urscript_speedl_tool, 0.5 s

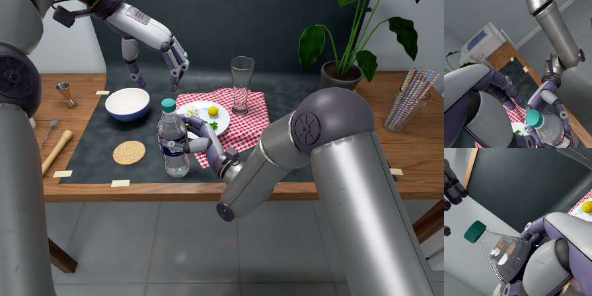R -134 465 475, -99 -8 11, 11 -3 99, 59, tips 17 17 137, 26 93 138, 5 93 138, -16 92 134. L -139 325 484, -1 100 0, -100 -1 7, 52, tips 16 -17 137, 26 -85 138, 6 -86 138, -15 -86 134. Camera 635, 0 74 67, 100 1 0

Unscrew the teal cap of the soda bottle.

speedl(in_tool([-0.024, -0.002, 0.001, 0.01, -0.02, 0.00]), a=5) # right
rq_move(149) # right
set_thumb([-0.006, -0.030, 0.010]) # right
set_index([0.000, 0.016, 0.002]) # right
set_middle([0.000, 0.013, 0.002]) # right
set_ring([0.002, 0.004, 0.000]) # right
speedl(in_tool([-0.005, -0.004, 0.025, 0.00, -0.01, 0.29]), a=5) # left
rq_move(131) # left
set_thumb([0.000, 0.000, 0.000]) # left
set_index([0.000, 0.000, 0.000]) # left
set_middle([0.000, 0.000, 0.000]) # left
set_ring([0.000, 0.000, 0.000]) # left
